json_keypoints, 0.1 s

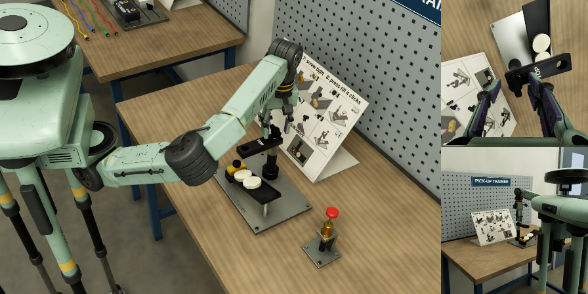R 732 56 204, 0 0 -100, -100 -6 0, 53. Base. Camera 469 -876 1037, 8 72 -69, 99 -10 1
{"arm": {"points": [732.0, 56.1, 324.2, 768.2, 58.5, 204.2, 695.8, 54.2, 204.2]}, "base": [0.0, 0.0, 0.000]}

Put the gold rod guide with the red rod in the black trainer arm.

{"arm": {"points": [732.0, 56.1, 324.1, 769.7, 58.4, 204.1, 694.4, 54.1, 204.1]}, "base": [-0.1, 0.1, 0.000]}
